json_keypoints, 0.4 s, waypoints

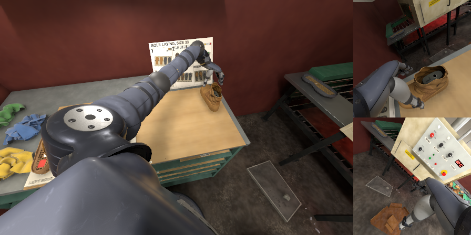R 422 -421 364, 0 0 -100, 91 -42 0, 96, tips 15 -12 123, 21 106 124, 4 106 125, -13 107 122, -28 104 102. L 695 337 138, -12 -18 -98, -83 55 0, 91, tips 15 6 125, 21 -100 126, 4 -100 126, -13 -100 122, -28 -99 105. Base. Head 45 53. Camera 102 52 641, 42 42 -80, 70 -71 0
{"right": {"points": [422.1, -421.1, 483.9, 369.8, -396.7, 363.8, 474.8, -446.0, 364.0], "thumb": [15.0, -12.0, 123.1], "index": [21.1, 105.7, 124.2], "middle": [4.0, 106.2, 125.3], "ring": [-12.5, 106.7, 121.6], "little": [-28.1, 104.4, 102.2]}, "left": {"points": [709.3, 358.4, 255.2, 648.9, 368.2, 138.0, 741.3, 306.6, 137.9], "thumb": [14.6, 5.9, 124.7], "index": [21.0, -100.3, 125.9], "middle": [4.0, -99.8, 125.6], "ring": [-12.6, -100.4, 121.6], "little": [-28.0, -98.7, 105.4]}, "base": [0.0, 0.0, 0.000], "head": [0.780, 0.932]}

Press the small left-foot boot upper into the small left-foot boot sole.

{"right": {"points": [422.3, -421.3, 483.8, 370.0, -396.9, 363.7, 475.0, -446.1, 363.9], "thumb": [14.9, -11.9, 123.1]}, "left": {"points": [703.2, 347.7, 191.8, 646.3, 355.1, 74.6, 731.7, 298.2, 74.5], "thumb": [15.2, 2.0, 124.9], "index": [20.9, -99.5, 125.7], "middle": [4.0, -95.4, 125.6], "ring": [-12.5, -95.4, 121.6], "little": [-28.0, -96.1, 106.7]}, "base": [-0.1, 0.0, 0.000]}
